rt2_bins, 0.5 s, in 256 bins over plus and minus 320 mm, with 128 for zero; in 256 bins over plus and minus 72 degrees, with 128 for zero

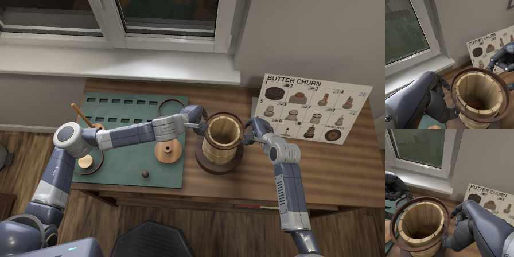R 590 -283 267, -1 42 -91, 100 3 0, 29, tips 12 17 124, 13 80 125, 6 43 73, -9 41 64, -21 40 58. L 585 -132 265, 2 -42 -91, -100 -4 0, 29, tips 16 -16 124, 15 -77 125, 7 -44 75, -10 -40 66, -22 -39 60. Base. Camera 187 -196 1195, 37 10 -92, 26 -97 0

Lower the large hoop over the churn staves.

0 128 128 106 128 128 128 221 128 130 128 128 126 128 128 128 127 128 128 126 128 128 127 128 128 106 128 128 128 217 127 128 128 128 128 128 128 128 128 128 128 128 128 128 128 128 128 128
